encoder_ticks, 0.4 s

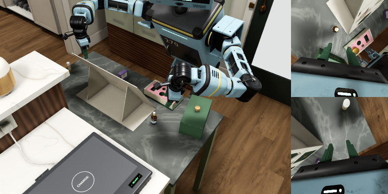R joints 136 70 -102 103 -84 91 -125, 484 -411 121, 0 1 -100, -38 -92 0, 42. L joints 111 48 -63 99 102 -98 4, 515 218 172, -6 -33 -94, -74 -62 26, 47. Torso joints 357. Base. Camera 1226 692 1022, -54 -46 -70, -65 76 0
3593,2844,891,3224,1093,3087,630,42,3312,2595,1332,3173,3205,933,2091,47,357,0,0,2048

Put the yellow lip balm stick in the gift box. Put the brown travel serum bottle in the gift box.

3552,2799,898,3028,1078,3069,505,42,3262,2590,1325,3222,3097,1024,1947,38,357,0,0,2048
